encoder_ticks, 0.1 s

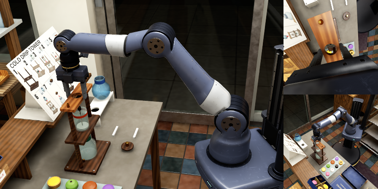R joints 30 47 41 -1 92 89, 560 -307 320, -1 0 -100, -87 49 0, 57. Torso joints 499. Base. Camera 583 888 1031, -19 -82 -53, -96 27 -7
2392,2588,2513,2039,3093,3060,57,499,0,0,2048

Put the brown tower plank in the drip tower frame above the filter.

2392,2587,2518,2040,3089,3060,72,499,0,0,2048
